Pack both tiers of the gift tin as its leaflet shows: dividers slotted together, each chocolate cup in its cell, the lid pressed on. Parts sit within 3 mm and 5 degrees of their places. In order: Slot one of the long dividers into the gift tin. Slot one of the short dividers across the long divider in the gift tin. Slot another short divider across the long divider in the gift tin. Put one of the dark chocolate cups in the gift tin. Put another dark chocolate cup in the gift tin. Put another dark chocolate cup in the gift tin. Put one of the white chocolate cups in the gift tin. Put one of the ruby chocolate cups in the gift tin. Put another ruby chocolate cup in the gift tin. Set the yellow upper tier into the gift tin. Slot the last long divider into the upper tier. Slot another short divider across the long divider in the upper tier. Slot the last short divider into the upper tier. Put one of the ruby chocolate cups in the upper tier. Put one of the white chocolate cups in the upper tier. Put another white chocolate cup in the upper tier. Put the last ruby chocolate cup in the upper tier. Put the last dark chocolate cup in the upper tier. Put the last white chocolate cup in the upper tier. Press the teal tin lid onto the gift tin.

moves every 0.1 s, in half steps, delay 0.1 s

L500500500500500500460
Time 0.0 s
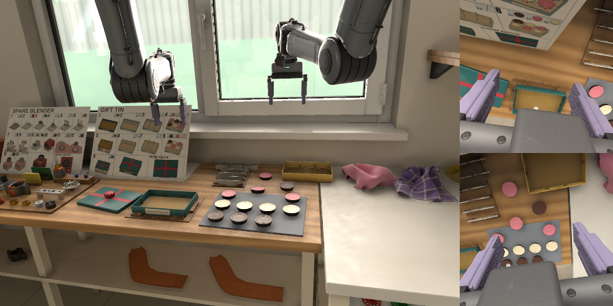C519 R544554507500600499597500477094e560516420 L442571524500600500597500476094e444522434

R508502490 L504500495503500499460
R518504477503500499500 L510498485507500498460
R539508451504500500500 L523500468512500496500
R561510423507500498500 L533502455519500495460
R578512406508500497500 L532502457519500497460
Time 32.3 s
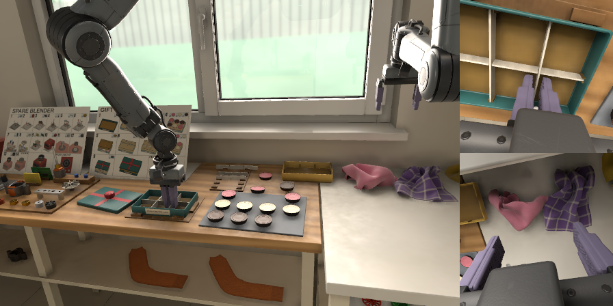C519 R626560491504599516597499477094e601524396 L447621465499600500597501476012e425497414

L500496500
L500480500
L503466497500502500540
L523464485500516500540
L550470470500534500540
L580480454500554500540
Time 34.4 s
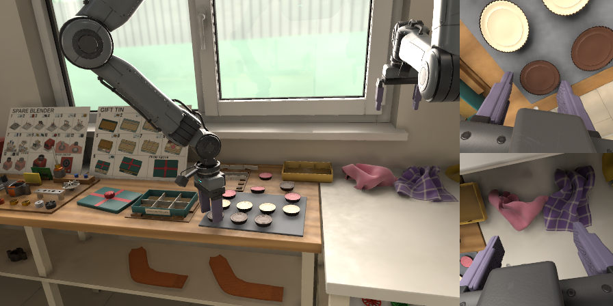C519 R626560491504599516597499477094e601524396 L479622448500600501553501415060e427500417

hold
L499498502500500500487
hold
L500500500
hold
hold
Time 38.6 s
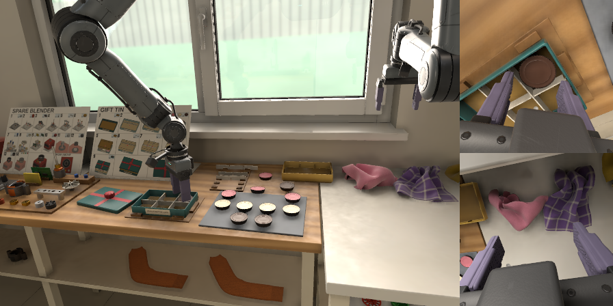C519 R626560491504599516597499477094e600524396 L454616474499600501553501415060e419495428

L587492524
L610498531
L622498533
L624498530
L623498532
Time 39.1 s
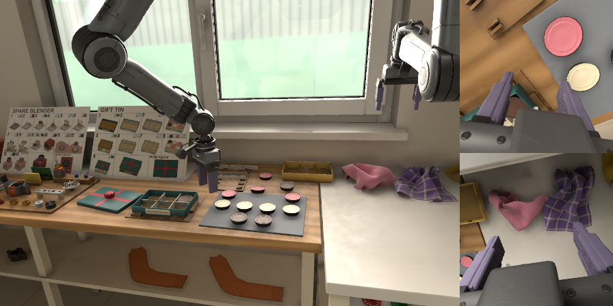C519 R626560491504599516597499477094e601524396 L478614480499600501553501415060e430506431

L625498532
L623498532
L623498532
L621500531
L622504529
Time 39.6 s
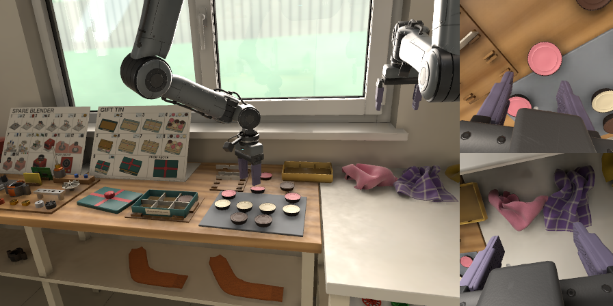C519 R626560491504599516597499477094e601524396 L512613489499600500553501415060e452520439

L617504525
L605504522
L571510517
L538516513
L513512505
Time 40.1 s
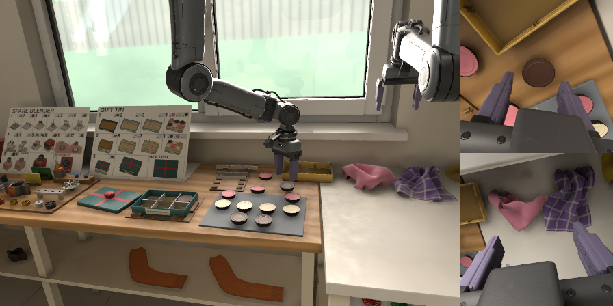C519 R626560491504599516597499477094e601524396 L541615495499600500553501415060e474525451

hold
hold
hold
hold
L500514500
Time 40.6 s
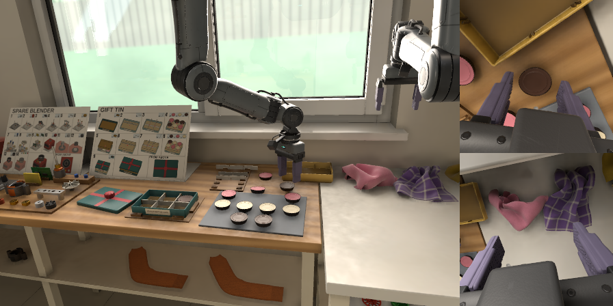C519 R626560491504599516597499477094e601524396 L543617496499600501553501415060e476525452

L500526500
L499530502
L499528502
L499518502
L500506500
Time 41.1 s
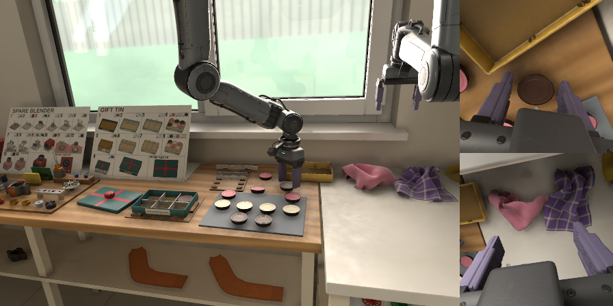C519 R626560491504599516597499477094e601524396 L543622496499600500553501415060e478524455

hold
L500500500500502500487
hold
hold
hold
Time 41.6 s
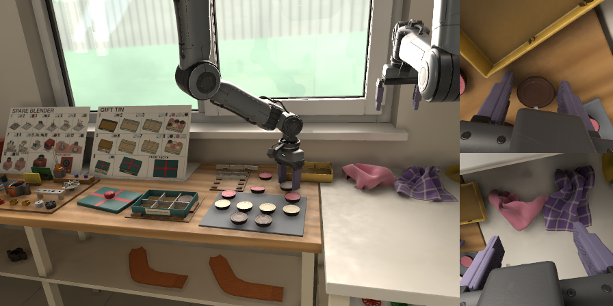C519 R626560491504599516597499477094e601524396 L543624496499600500552501415060e478524455

hold
hold
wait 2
L502484501
L498468499
L472460493
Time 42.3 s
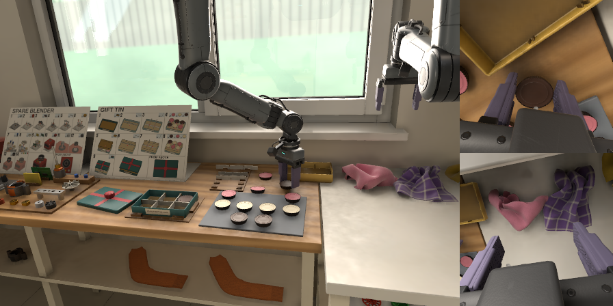C519 R626560491504599516597499477094e601524396 L543621497500600501552501415050e477524455

L441462485
L410474477
L388486473
L374496470e406476454
L373502467e409468459
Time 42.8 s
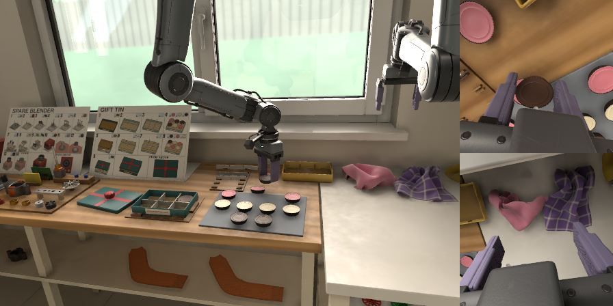C519 R626560491504599516597500477094e600524396 L522614491500600501552501415050e461523444

L378500471e416464462
L384498473e423460467
L380498476e423454472
L376500477e423448476
L374498476e426442481
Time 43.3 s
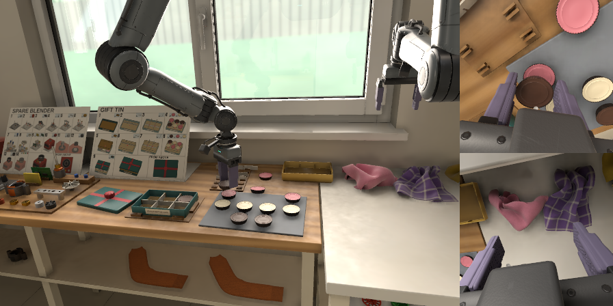C519 R626560491504599516597500477094e600524396 L491613485500600501552501415050e438512434

L376496477
L376494477
L377496475
L378500471
L380502467
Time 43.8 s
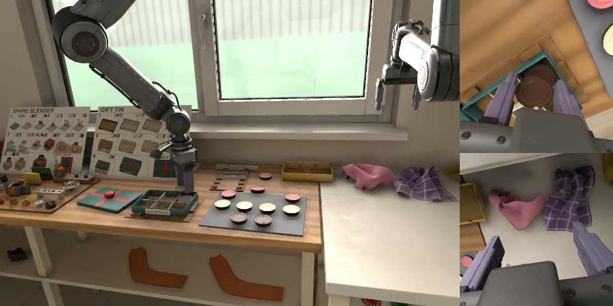C519 R626560491504599516597500477094e600524396 L453612477500600500552501414050e419495430

L388502468
L401504474
L432510482
L464514488
L487510495
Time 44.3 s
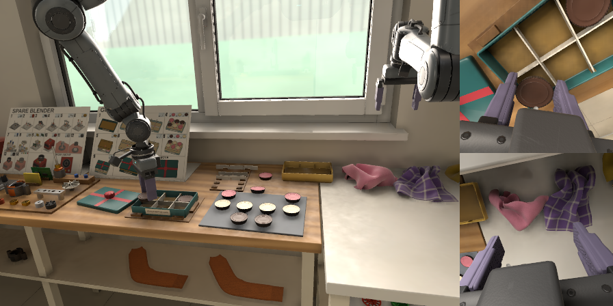C519 R626560491504599516597500477094e600524396 L429614471500600500552501414050e410483429

hold
L500500500
hold
L501502498
L503508497
L503516497
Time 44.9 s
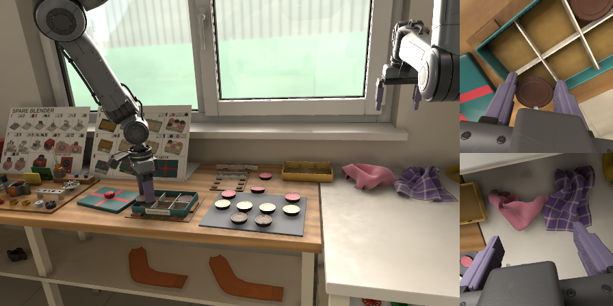C519 R626560491504599516597499477094e600524396 L427615470499600501552501415050e411484429

L501520498
L498518499
L497510501
hold
hold
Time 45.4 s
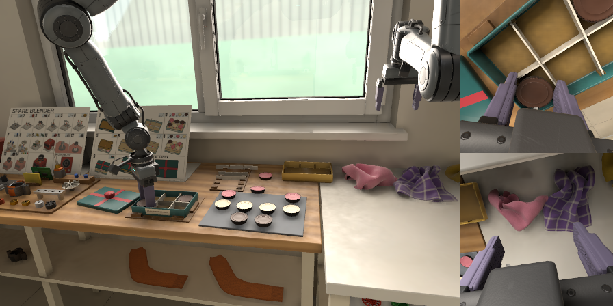C519 R626560491504599516597499477094e601524396 L427619469499600500552501415050e413487429

L500500500500498500514
L500500500500500500504
hold
hold
hold
hold
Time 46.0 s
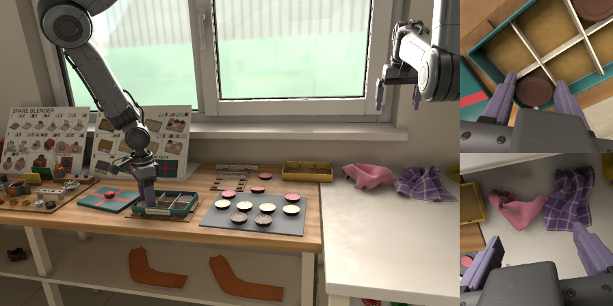C519 R626560491504599516597499477094e600524396 L427619469499600500552501415052e413487429

L500498500
L500486500
L503474499500498500506
L524470492500492500500
L553474485500484500500
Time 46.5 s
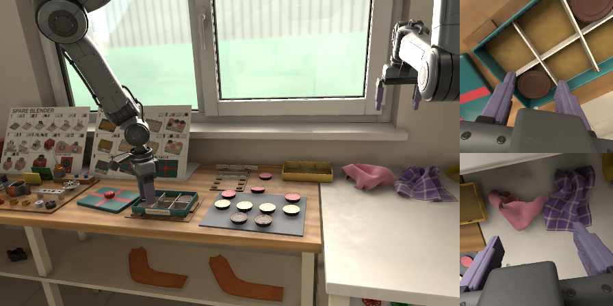C519 R626560491504599516597499477094e600524396 L428616469499600501552501415054e412485429

L585484469500476500500
L607492458500468500500
L616498456501464498500
L616498458501462498500
L615496460500462500500
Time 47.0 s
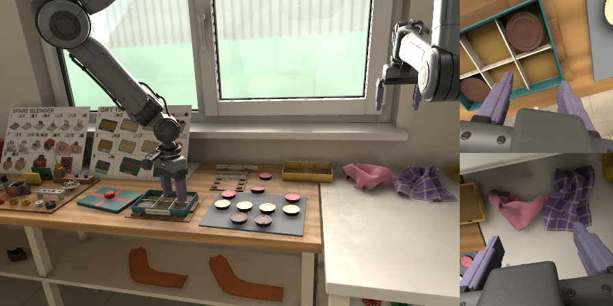C519 R626560491504599516597499477094e600524396 L454612460500600501574501433060e416488418

L616496458500464500500
L613496459500464500500
L611496458500464500500
L609500459500466500500
L596506463500470500500
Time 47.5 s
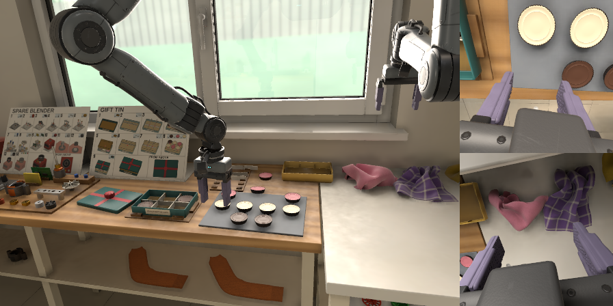C519 R626560491504599516597499477094e601524396 L486611448500600500593500463060e431497404

L566514475500478500500
L537516489500488500500
L514510497
L504504500500498500500
hold
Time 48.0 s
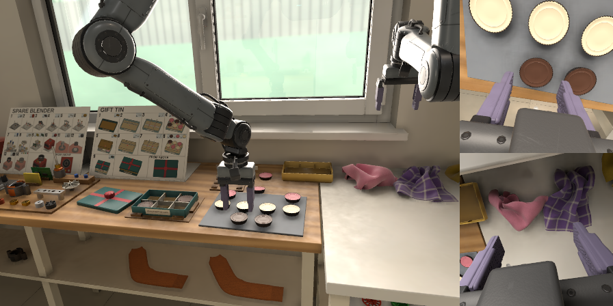C519 R626560491504599516597499477094e601524396 L499614443499600500597501476060e441504402

hold
L499516504
L498534506
L500538506
L500532504
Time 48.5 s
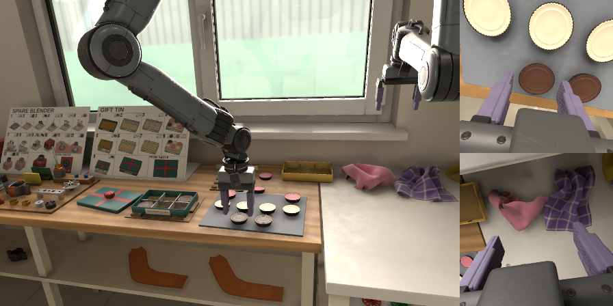C519 R626560491504599516597499477094e600524396 L498618443499600500597501477060e443505403

L499520502
hold
L500500500
L499498502500500500487
hold
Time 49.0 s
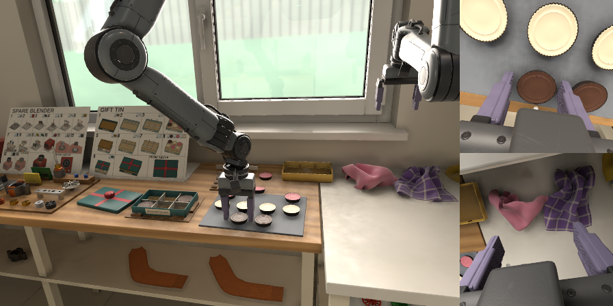C519 R626560491504599516597499477094e600524396 L498622444499600500597501477060e446507404

L500500500
hold
hold
hold
L500484500
L496468505
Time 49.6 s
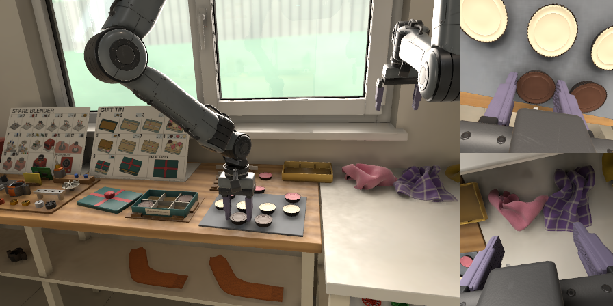C519 R626560491504599516597499477094e600524396 L498622444499600500597501477050e446507404

L472464517
L446466532
L418476549e467476496
L398486563
L391492569
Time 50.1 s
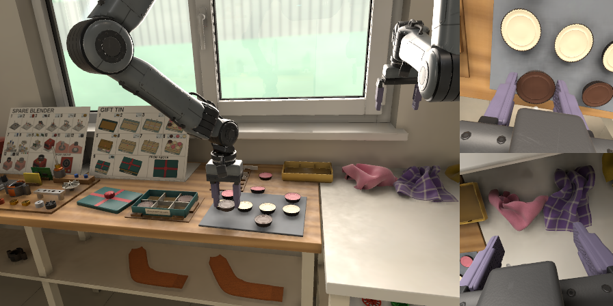C519 R626560491504599516597499477094e600524396 L488614451499600500597501477050e439502402

L395494568
L396494566
L394496568e476504540
L396500562500500500500
L405506555
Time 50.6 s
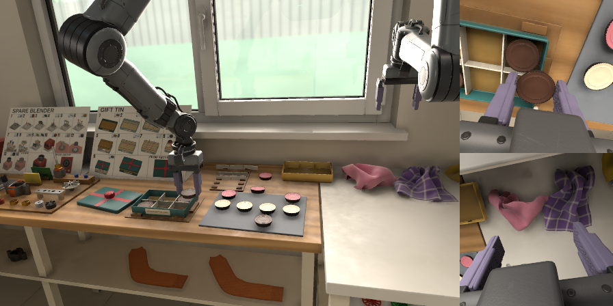C519 R626560491504599516597499477094e600524396 L458612470499600500597501477050e434501407

L434512536
L463514522
L486510507
hold
hold
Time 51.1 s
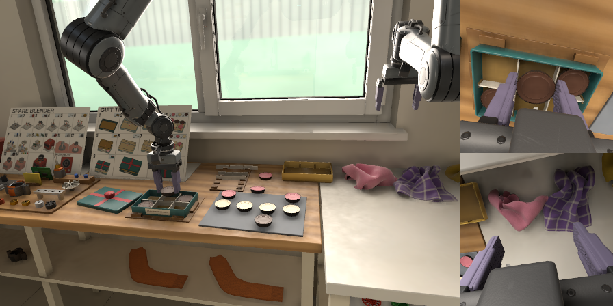C519 R626560491504599516597499477094e601524396 L443615479500600500597500477050e431503416

hold
L502510501
L503520499
L503524499
L499520497
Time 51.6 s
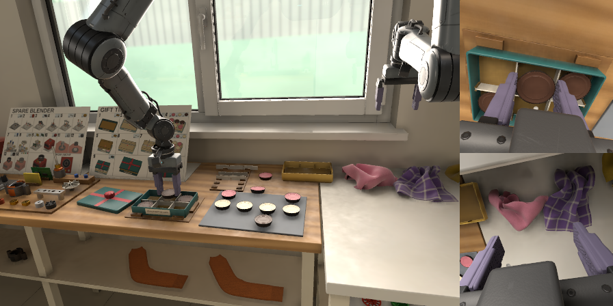C519 R626560491504599516597499477094e600524396 L443618479500600500597500477050e431504417

hold
L500502500
hold
hold
L500502500500500500504
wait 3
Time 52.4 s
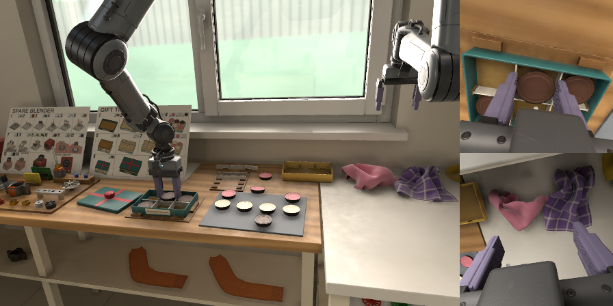C519 R626560491504599516597499477094e600524396 L443620478500600500597500477050e432504417

hold
hold
L503494499
L503482499
L512472496500500500506
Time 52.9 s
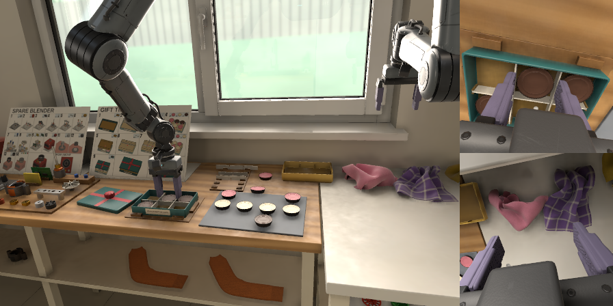C519 R626560491504599516597499477094e600524396 L443619478500600500597500477054e432504417

L532470489
L561476481
L589488471
L604494466
L614496463
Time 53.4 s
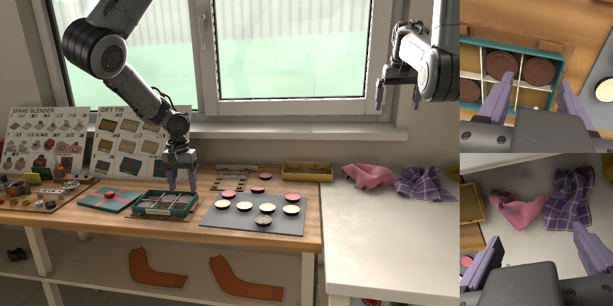C519 R626560491504599516597499477094e601524396 L458613473500600500597500477060e434503411

L610500466
L602502470
L580508478
L550514488
L521514495
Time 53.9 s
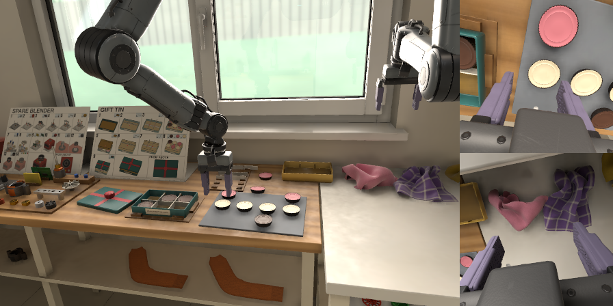C519 R626560491504599516597499477094e601524396 L483613466499600500597501477060e441506407

hold
L500502500
L500500500
hold
L500508500
L499520502
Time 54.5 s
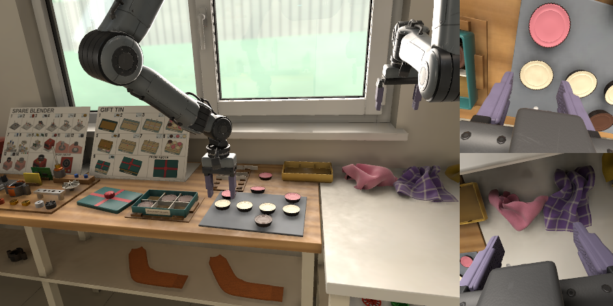C519 R626560491504599516597499477094e600524396 L486615465500600500597500477060e442507408

L503530503
L503532503
L501524503
L499510502
hold
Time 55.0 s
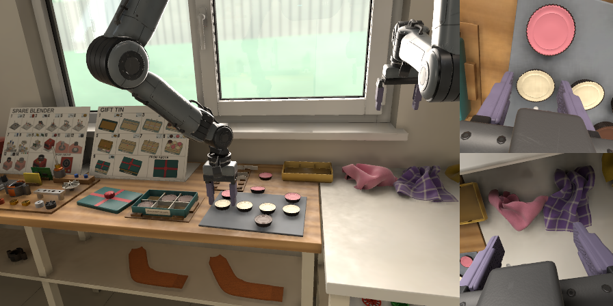C519 R626560491504599516597499477094e601524396 L486622466500600500597500477060e444510411

L501500498500500500487
hold
hold
hold
hold
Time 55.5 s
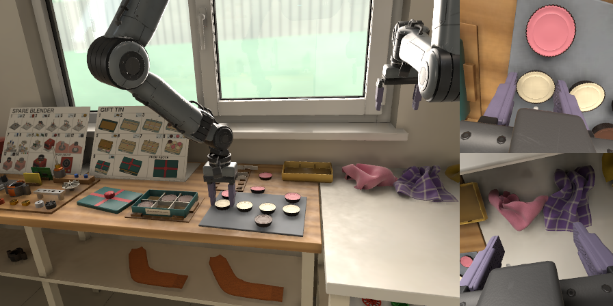C519 R626560491504599516597499477094e600524396 L487622466500600500597500477050e444510411

hold
L498486499
L494470498
L475464497
L449464497
L414474494e461464480
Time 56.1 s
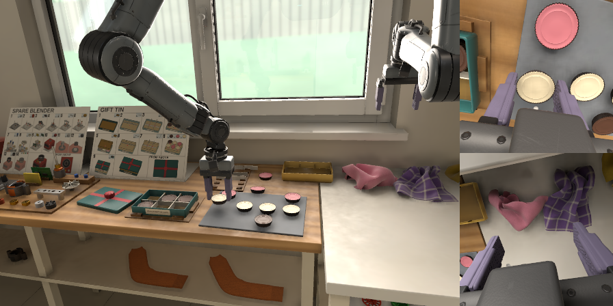C519 R626560491504599516597499477094e600524396 L483616465500600500597500477050e442507409

L389484493
L379492495
L382498499
L389502499
L401504500
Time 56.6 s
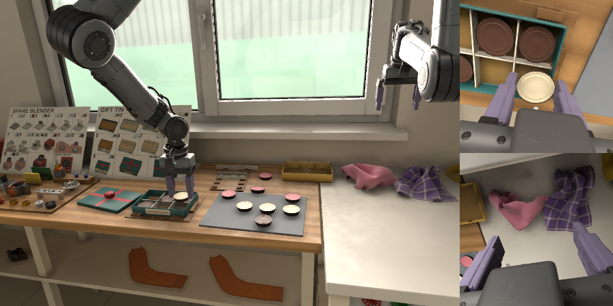C519 R626560491504599516597500477094e600524396 L456613464500600500597500477050e431498405

L432510499
L461514500
L485510500
hold
L500500500
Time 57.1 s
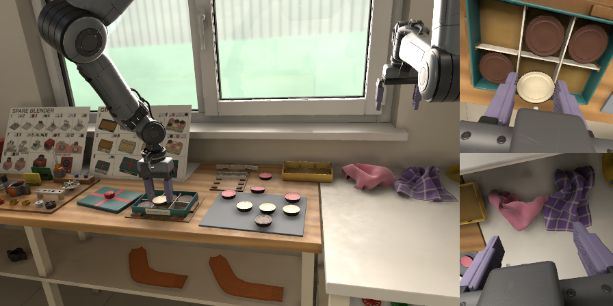C519 R626560491504599516597499477094e601524396 L439615464500600500597500477050e426495408

hold
L500502500
L501508503
L502516505
L502520505
L503518503
L500512500
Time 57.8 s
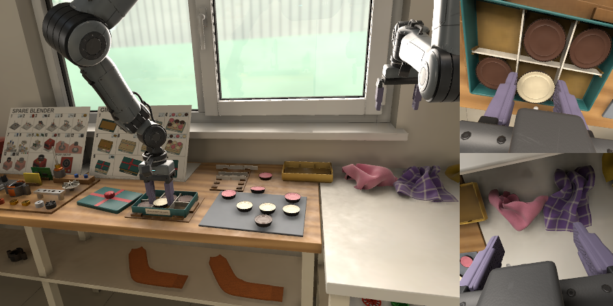C519 R626560491504599516597499477094e601524396 L440618465500600500597500477050e428497409

hold
hold
hold
L500500500500500500504
hold
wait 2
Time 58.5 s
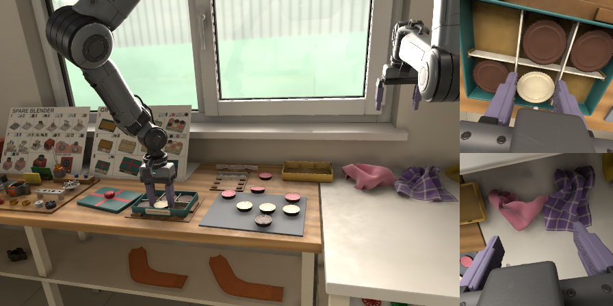C519 R626560491504599516597499477094e601524396 L440620465500600500597500477050e428498410

hold
hold
L500492500
L500478500
L515470506500494500506
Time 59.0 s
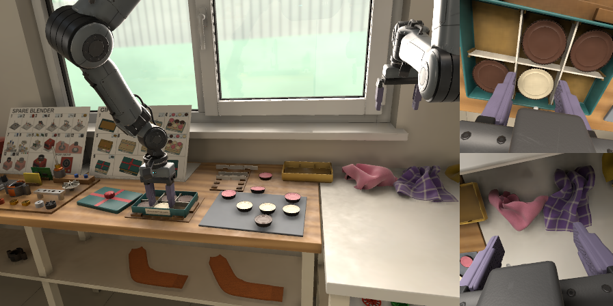C519 R626560491504599516597499477094e601524396 L440619465500600500597500477054e428497409

L546474514500480500500
L585484523500466500500
L617494531500454500500
L630496536500448500500
L629490538500446500500
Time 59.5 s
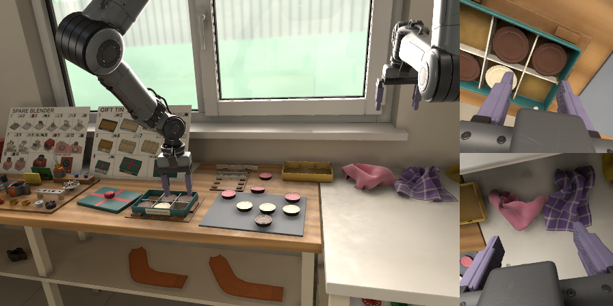C519 R626560491504599516597499477094e601524396 L453613468499600500600501496060e437503406

L619490536500446500500
L615500530500448500500
L596510523500460500500
L562516516500474500500
L529514509500486500500
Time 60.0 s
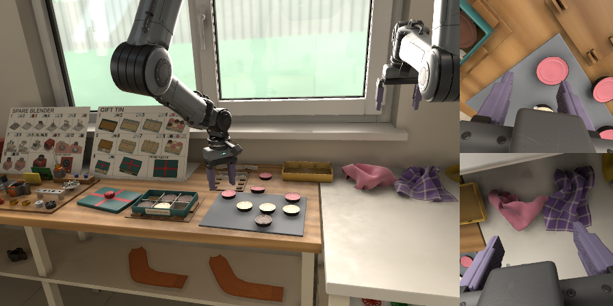C519 R626560491504599516597499477094e601524396 L489613478500600499588501547060e458514407

hold
L500502500
hold
hold
L502514501
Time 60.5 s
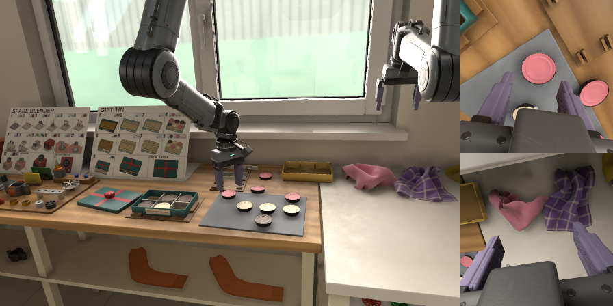C519 R626560491504599516597499477094e601524396 L493615479500600499585501552060e460516409

L502528501
L501532503e494506521
L499528502
L497516501
hold
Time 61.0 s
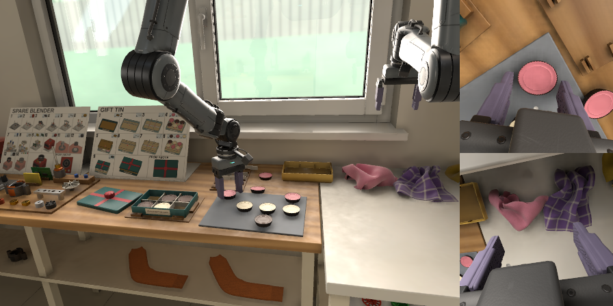C519 R626560491504599516597499477094e601524396 L493622480499600499585501552060e459517413

hold
L500500500500500500487
hold
hold
hold
hold
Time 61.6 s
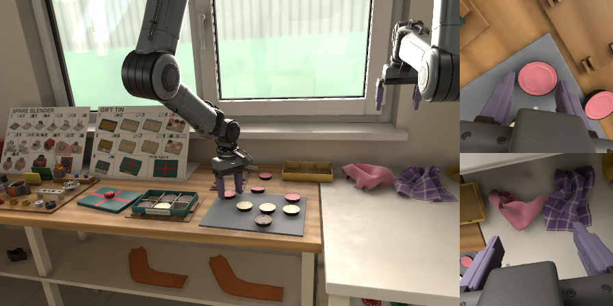C519 R626560491504599516597499477094e601524396 L493622480500600499585501552056e459517413

hold
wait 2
L499486502
L493470502
L473462498
L446464496
